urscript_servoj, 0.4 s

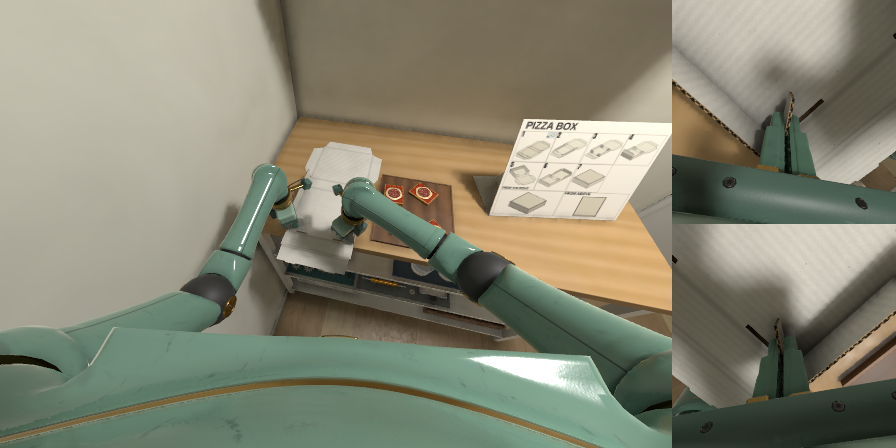R joints 42 6 -60 72 66 -98 36, 457 -10 909, 10 10 -99, 73 -69 0, 2. L joints 27 1 -12 75 51 -115 -17, 489 159 909, 6 -14 -99, -92 -38 0, 2. Torso joints 487. Base. Camera 97 4 1511, 55 3 -83, 5 -100 0
servoj([0.7301, 0.1016, -1.0477, 1.2581, 1.1434, -1.7167, 0.6223]) # right
rq_move(249) # right
servoj([0.4765, 0.0189, -0.2096, 1.3011, 0.8987, -2.0158, -0.2926]) # left
rq_move(249) # left
set_torso([0.487])
set_base([0.000, 0.000, 0.0000])

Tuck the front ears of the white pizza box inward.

servoj([0.7212, 0.0946, -1.0329, 1.2563, 1.1140, -1.7381, 0.7583]) # right
rq_move(246) # right
servoj([0.4727, 0.0038, -0.1897, 1.3026, 0.8545, -2.0000, -0.1898]) # left
rq_move(245) # left
